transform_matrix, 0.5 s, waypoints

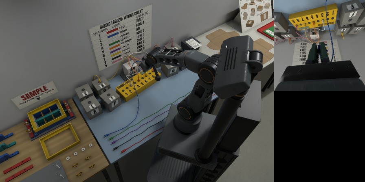R 372 -177 332, 41 -28 -87, 52 85 -3, 10. Base. Camera 79 667 1242, 24 -57 -78, -94 -34 -4
matrix: -0.751 0.522 0.406 0.372 0.444 0.853 -0.276 -0.177 -0.490 -0.027 -0.872 0.332; gripper: 0.010
base: 0.000 0.000 0.000

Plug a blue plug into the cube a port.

matrix: -0.841 0.253 0.479 0.524 0.216 0.967 -0.132 -0.065 -0.497 -0.008 -0.868 0.312; gripper: 0.000
